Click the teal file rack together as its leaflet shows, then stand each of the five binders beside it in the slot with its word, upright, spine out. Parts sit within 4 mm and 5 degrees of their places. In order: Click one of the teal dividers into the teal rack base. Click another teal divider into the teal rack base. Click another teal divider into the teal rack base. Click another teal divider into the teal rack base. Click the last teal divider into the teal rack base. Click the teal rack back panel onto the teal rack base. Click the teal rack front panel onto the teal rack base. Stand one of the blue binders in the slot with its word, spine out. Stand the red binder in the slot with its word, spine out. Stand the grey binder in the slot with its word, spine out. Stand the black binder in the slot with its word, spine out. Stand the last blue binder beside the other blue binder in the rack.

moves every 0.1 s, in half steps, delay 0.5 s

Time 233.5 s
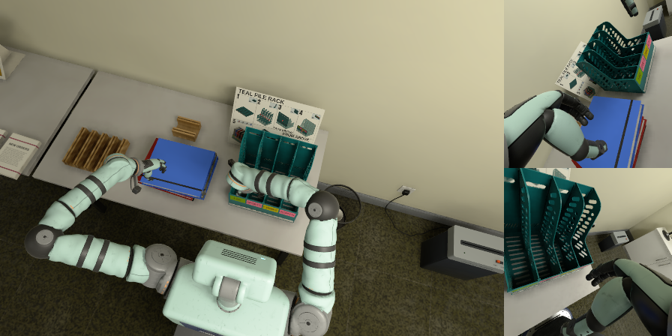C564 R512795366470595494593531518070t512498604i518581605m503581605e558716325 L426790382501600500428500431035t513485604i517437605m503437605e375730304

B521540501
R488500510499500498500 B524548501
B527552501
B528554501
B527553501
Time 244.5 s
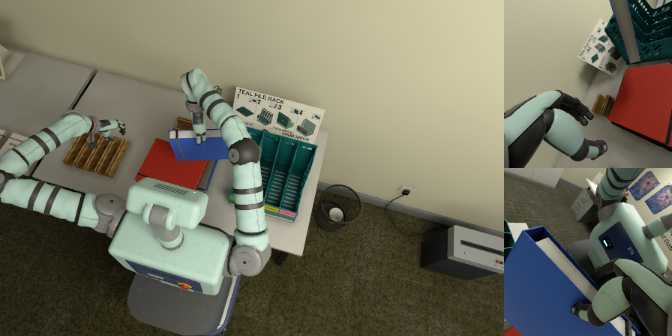C564 R468758406494599512501512401026t514522604i518560605m504561604e506713363 L383790421501600500428500430035t513485604i517437605m503437605e332730343

R491476498497538503500e503494497
R491476498497536503500
R491474498498536501500
R491474496498538501500
R491476496496538501500
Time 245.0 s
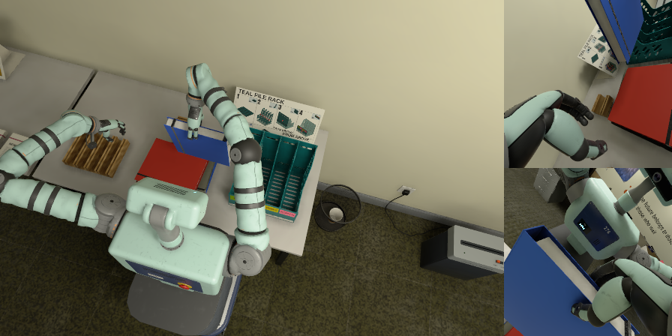C564 R464753407498600509466508406026t514522604i518560605m504561604e507714364 L383791422501600500428500430035t513485604i517437605m503437605e332730343

R491474498497536503500
R492474500499536502500
R491476498498538501500
R491476496496538501500
R489476497496536501500
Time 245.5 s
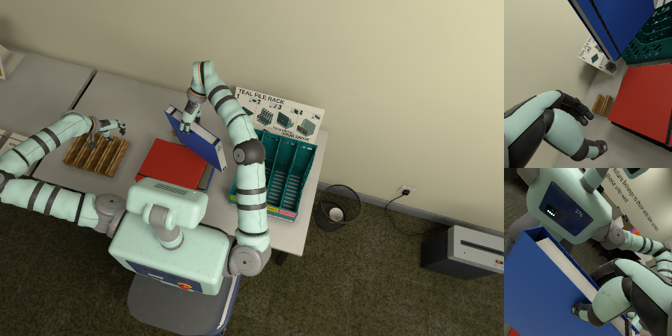C564 R462748408500600507437505422026t514522604i518560605m504561604e509711362 L383790421501600500428500430035t513485604i517437605m503437605e332730343

R489476499496536501500
R490478501498534501500
R492478500498532501500
R496482499499524502500
R499488496499514502500e497490490
